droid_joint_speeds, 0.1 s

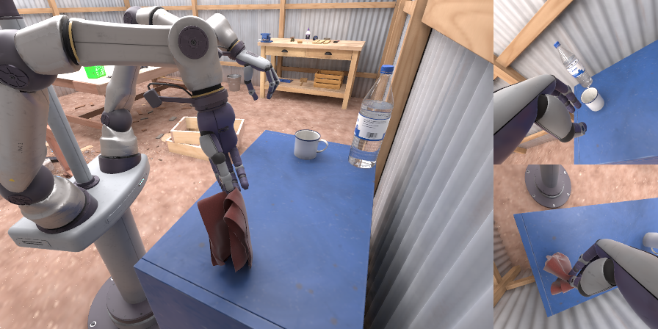R joints -17 30 71 -31 74 -90, 580 -302 179, 41 -64 -65, -12 66 -74, 0, tips 18 50 134, 23 63 139, 6 59 137, -12 55 134. L joints -19 19 95 -48 31 38, 608 180 204, 17 -2 -98, -98 11 -17, 31, tips 17 -28 137, 25 -75 138, 6 -75 138, -14 -75 134. Camera 658 -655 463, -11 83 -54, 99 12 -2

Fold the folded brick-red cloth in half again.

[-0.32, 0.24, 0.35, -0.53, 0.03, 0.83, 1.00, 0.000, 0.000, 0.000, 0.000, 0.000, 0.000, 0.000, 0.000, 0.000, 0.000, 0.000, 0.000, 0.00, -0.01, 0.01, 0.00, 0.00, 0.00, 0.71, 0.000, 0.000, 0.000, 0.000, 0.000, 0.000, 0.000, 0.000, 0.000, 0.000, 0.000, 0.000]
